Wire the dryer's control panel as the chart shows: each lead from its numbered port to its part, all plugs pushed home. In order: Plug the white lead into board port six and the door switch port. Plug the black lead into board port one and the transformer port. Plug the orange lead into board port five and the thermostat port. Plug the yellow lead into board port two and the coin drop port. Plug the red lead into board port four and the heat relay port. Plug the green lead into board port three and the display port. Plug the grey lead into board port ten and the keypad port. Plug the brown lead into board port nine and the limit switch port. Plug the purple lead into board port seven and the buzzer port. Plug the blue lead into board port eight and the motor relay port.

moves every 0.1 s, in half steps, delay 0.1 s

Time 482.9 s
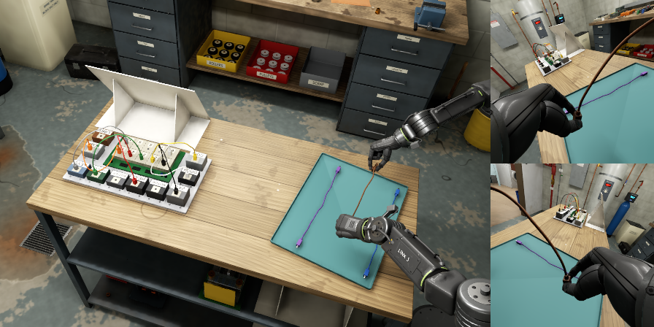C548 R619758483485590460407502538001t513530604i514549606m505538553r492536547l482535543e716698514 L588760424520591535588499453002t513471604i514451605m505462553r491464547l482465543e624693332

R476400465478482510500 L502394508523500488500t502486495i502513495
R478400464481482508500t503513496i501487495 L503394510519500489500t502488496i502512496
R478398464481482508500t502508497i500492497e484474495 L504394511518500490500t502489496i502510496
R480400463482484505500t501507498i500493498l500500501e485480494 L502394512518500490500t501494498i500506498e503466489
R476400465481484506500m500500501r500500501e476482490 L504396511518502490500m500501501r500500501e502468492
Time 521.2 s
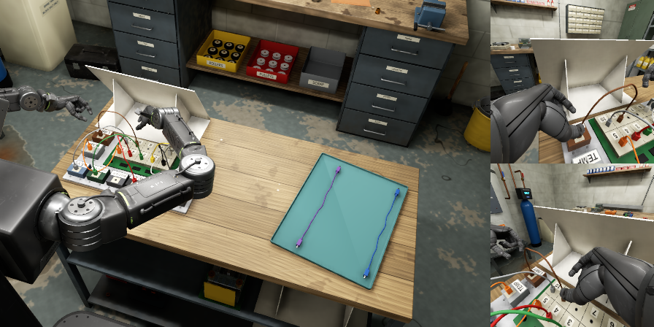C548 R422756522437577504504498600014t512521604i513558605m505537562r491534556l482533550e479714429 L371762537564574481470502404014t513479604i513443605m506463562r492466555l482467550e281711476

R556448456497514484500 L492436481503500511500
R558448455495516485500 L492438481505500515500
R560450457495516485500 L492438480505500517500
R560452457495516485500e519478473 L493438477504500522500e495458497
R560452457495514485500e525464457 L495438476504500522500e499454498
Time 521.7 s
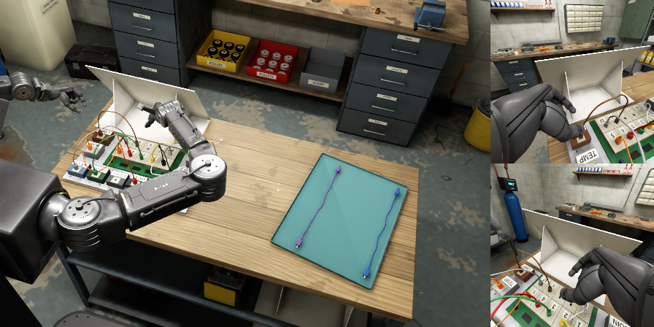C548 R433746515446583509515499599014t512521604i513558605m505537562r491534556l482533550e487706420 L370749534558580483471501404014t513479604i513443605m506463562r492466555l482467550e277704474

R560452457495514485500 L495438476505500524500e502456499
R558454457495514485500 L495442476507500523500
R552460464496514487500 L494448479506500519500
R541468471497510489500 L495456483505500515500
R529478479498508492500 L497468489503500511500
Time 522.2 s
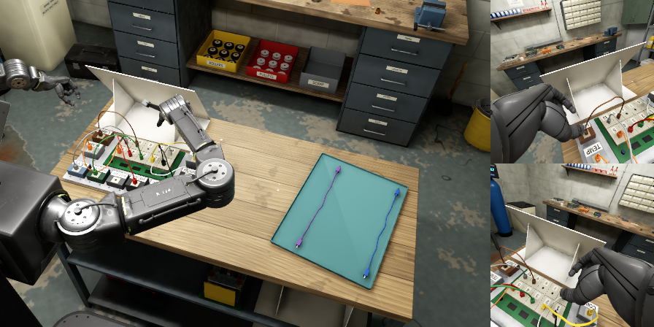C548 R445737507456589512525500597014t512521604i513558605m505537562r491534556l482533550e492699410 L368738530545588487471500404014t513479604i513443605m506463562r492466555l482467550e277696474

R519486486 L498478492
L499488496499500504500
R503494495499500498500
hold
hold
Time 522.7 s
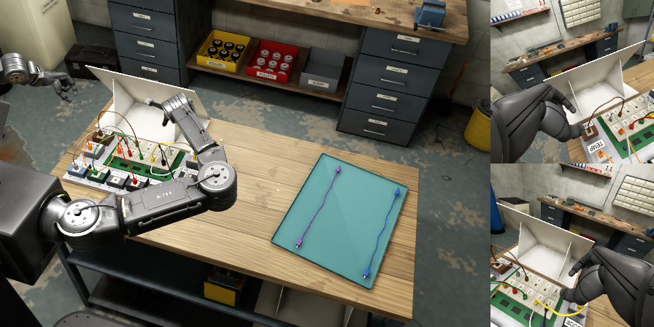C548 R449734504459590512528500596014t512521604i513558605m505537562r491534556l482533550e493698407 L368734529541591487471500404014t513479604i513443605m506463562r492466555l482467550e277693474

hold
hold
R499500498 B500498500
B499494500
B499489500
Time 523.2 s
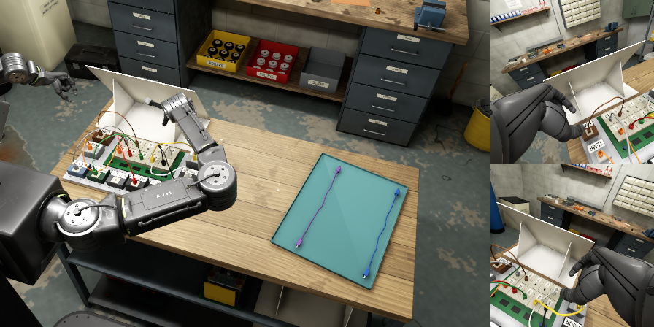C548 R449734504460591512528500596014t512521604i513558605m505537562r491534556l482533550e493698407 L368734529541591487471500404014t513479604i513443605m506463562r492466555l482467550e277693474

B499484500
L505498494 B498479500
B498475500
B498470500
B497465500
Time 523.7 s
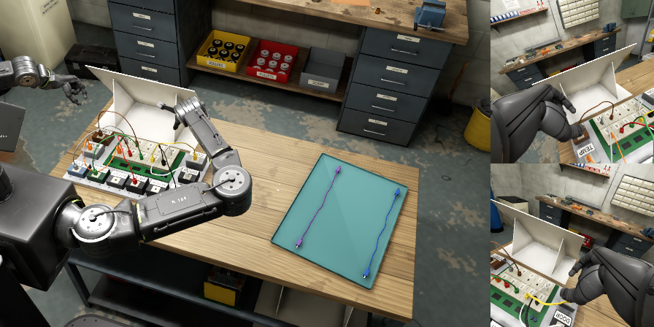C548 R460734500460591512528500596014t512521604i513558605m505537562r491534556l482533550e502698404 L378734525541591487471500404014t513479604i513443605m506463562r492466555l482467550e286693470

B496461500
B496458500
B496454500
B496450500
B495446500
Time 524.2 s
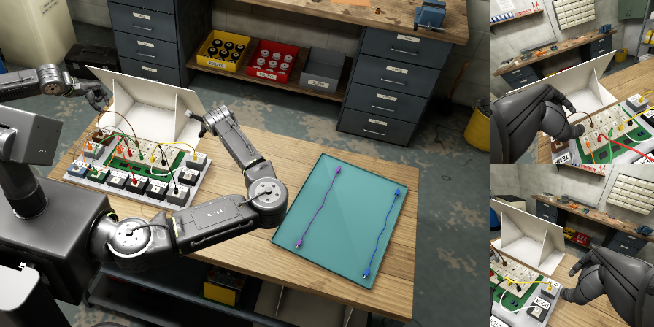C548 R481734491460591512528500596014t512521604i513558605m505537562r491534556l482533550e523698396 L399734516541591487471500404014t513479604i513443605m506463562r492466555l482467550e306693462

B495443500
B495440500
B495438500
B494436500
B494434500
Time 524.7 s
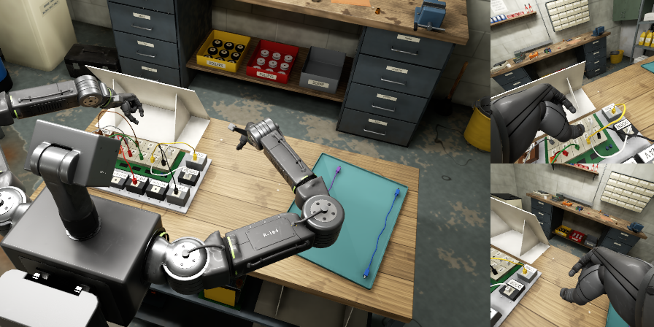C548 R511734480459591512528500596014t512521604i513558605m505537562r491534556l482533550e552698384 L430734504540591487471500404014t513479604i513443605m506463562r492466555l482467550e336693450

B494432500
B494431500
B494430500
B494429500
B494429500
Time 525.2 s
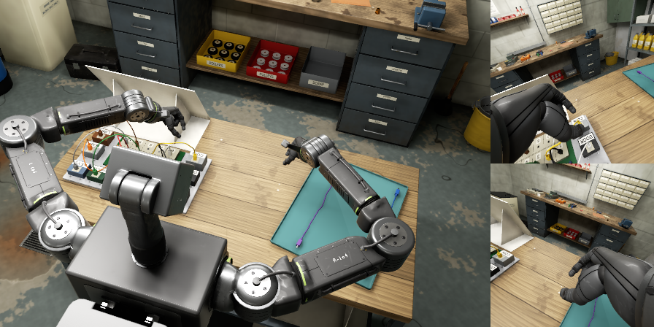C548 R547734465459591512528500596014t512521604i513558605m505537562r491534556l482533550e587698370 L465734490540591487471500404014t513479604i513443605m506463562r492466555l482467550e371693436

B494430500
B494430500
B494431500
B494432500
B495434500
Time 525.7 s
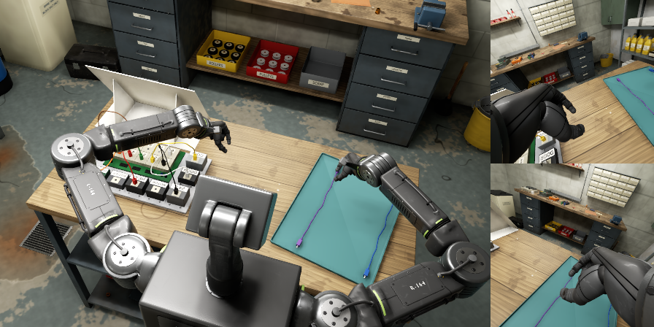C548 R583734451459591512528500596014t512521604i513558605m505537562r491534556l482533550e623698356 L501734476540591487471500404014t513479604i513443605m506463562r492466555l482467550e407693422

B495436500
B495438500
B495440500
B495443500
B495446500
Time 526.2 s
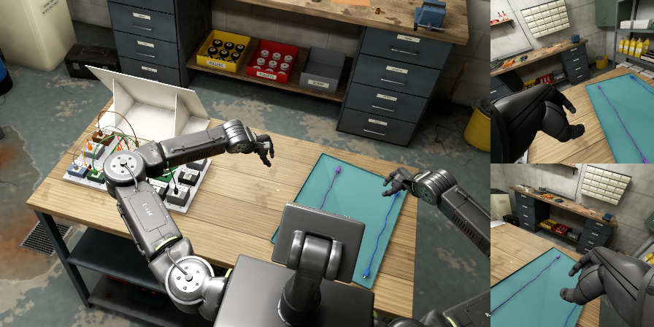C548 R615734439459591512528500596014t512521604i513558605m505537562r491534556l482533550e656698343 L533734463540591487471500404014t513479604i513443605m506463562r492466555l482467550e439693409

B495450500
B496453500
B497457500
B497461501
B497466500
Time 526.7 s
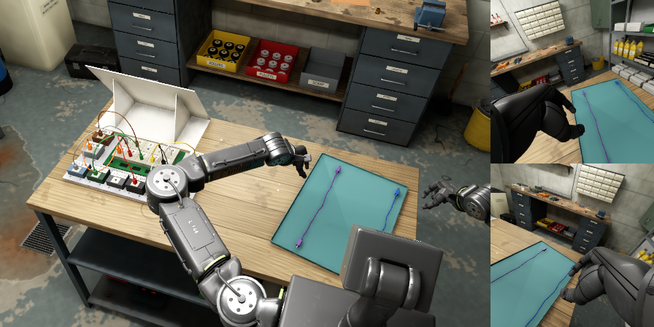C548 R639734429459590512528500596014t512521604i513558605m505537562r491534556l482533550e681698333 L557734454540591487471500404014t513479604i513443605m506463562r492466555l482467550e465693399

B497470500
B498475500
B498480500
B498484500
B499489500
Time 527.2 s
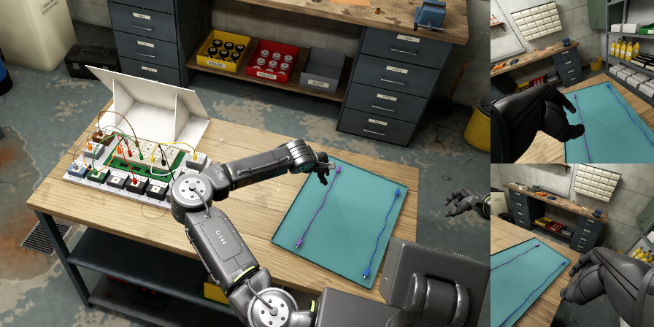C548 R652734424459590512528500596014t512521604i513558605m505537562r491534556l482533550e695698328 L571734448540591487471500404014t513479604i513443605m506463562r492466555l482467550e479693393

B500494500
B500497502
B499494507
B499487514
B498479522
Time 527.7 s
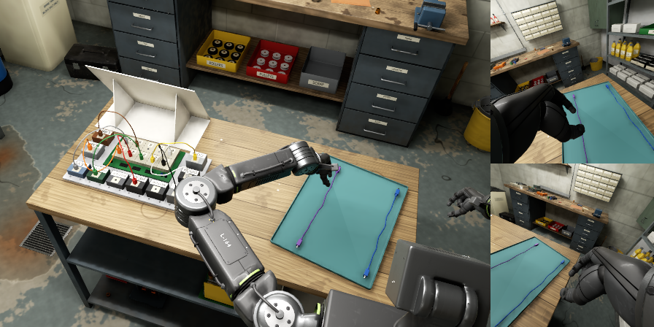C548 R653734424459591511527500596014t512521604i513558605m505537562r491534556l482533550e699698327 L571734447541590488472499404014t513479604i513443605m506463562r492466555l482467550e482693391

B498472530
B497465537
B497459544
B497453550
B497448555
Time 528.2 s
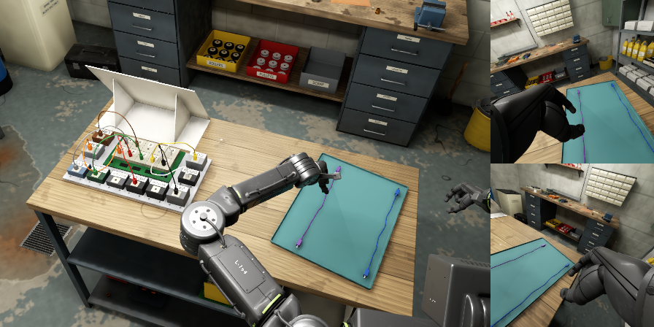C548 R653734428458591506513500599014t512521604i513558605m505537562r491534556l482533550e710698337 L569734440542591494486500401014t513479604i513443605m506463562r492466555l482467550e487693374

B497444560
B497440565
B497436568
B497434570
B497433572
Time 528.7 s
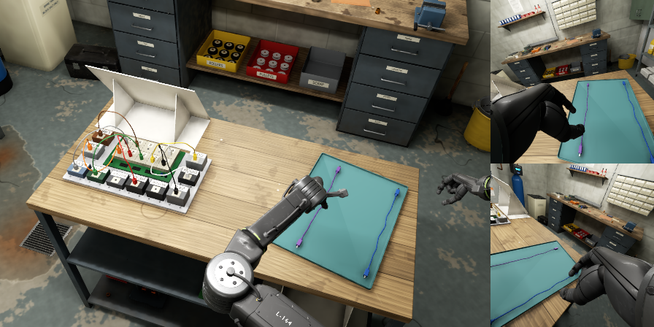C548 R651734435458591496489500599014t512521604i513558605m505537562r491534556l482533550e727698360 L566734426542591504510500400014t513479604i513443605m506463562r492466555l482467550e501693344

B497432572
B497433572
B497434571
B497436568
B497439565
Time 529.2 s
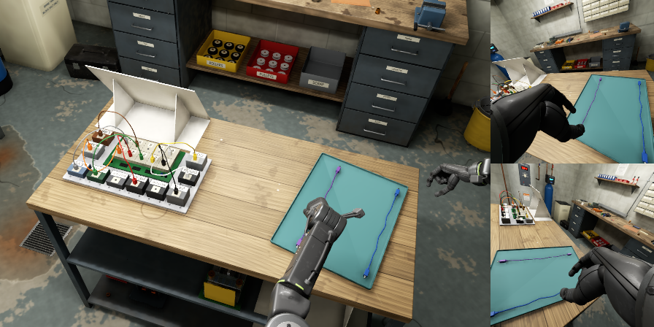C548 R646734442461591484463500593014t512521604i513558605m505537562r491534556l482533550e740698390 L567734410540591515536500407014t513479604i513443605m506463562r492466555l482467550e527693314

B497442562
B497446558
B497451552
B497457545
B497464539
